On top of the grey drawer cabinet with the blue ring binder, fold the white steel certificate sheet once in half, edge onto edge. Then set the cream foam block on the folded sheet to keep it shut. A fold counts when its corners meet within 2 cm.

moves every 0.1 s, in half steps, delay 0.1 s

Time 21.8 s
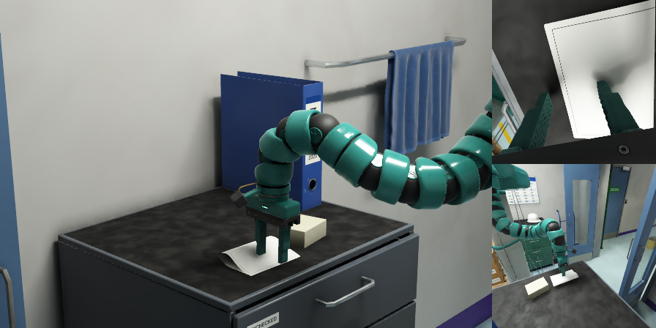C515 R505660652498600502429497570051e553605623

R492496507499502497463
R492496507497502497500
R493496506
R497498503
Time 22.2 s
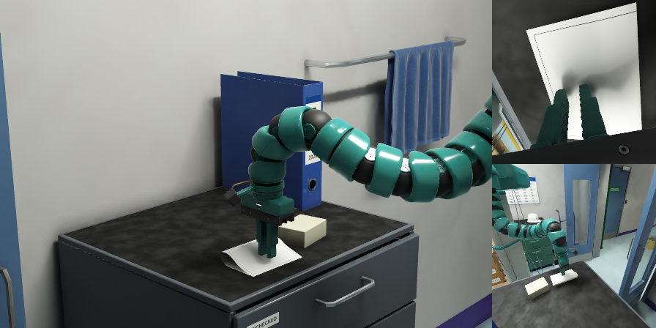C515 R503660654500600500430500571014e550603627

hold
hold
R501504498506502507500
R501512498512502512500
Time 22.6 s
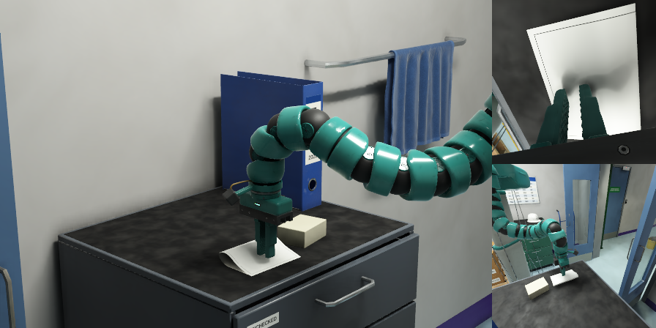C515 R502660654498600502430497572014e551604626

R503516497516500514500
R503514497517498516527
R498502504519500517500
R495496506519500517540
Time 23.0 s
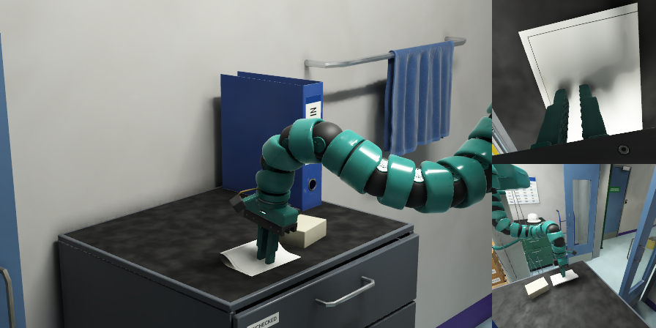C515 R502663654488599511431484571014e556607619

R492496507513500510540
R492500507505500504532
R491504511
R491506509
